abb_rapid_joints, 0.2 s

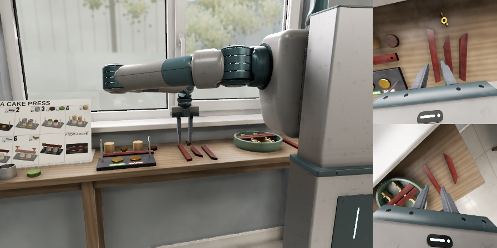R joints 78 48 -76 110 -96 97 -80, 571 -264 135, 0 0 -100, -64 -77 0, 39. L joints 79 64 -90 123 80 -84 65, 483 336 70, 0 0 -100, 9 -100 0, 39. Torso joints 655. Base. Camera -671 491 401, 97 -14 -21, -14 -99 0
T_ROB_R: MoveAbsJ [78.4,48.4,-76.1,110.1,-95.8,97.5,-79.8], vmax, fine, tool0;
T_ROB_R: g_MoveTo 38.9;
T_ROB_L: MoveAbsJ [79.0,63.9,-90.1,123.5,80.2,-84.1,65.0], vmax, fine, tool0;
T_ROB_L: g_MoveTo 38.9;
Set_torso [654.9];
Set_base [0.0,0.0,0.0];

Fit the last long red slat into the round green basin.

T_ROB_R: MoveAbsJ [78.4,48.4,-76.1,110.1,-95.8,97.4,-79.8], vmax, fine, tool0;
T_ROB_L: MoveAbsJ [77.5,63.4,-91.5,122.3,78.2,-82.1,64.7], vmax, fine, tool0;
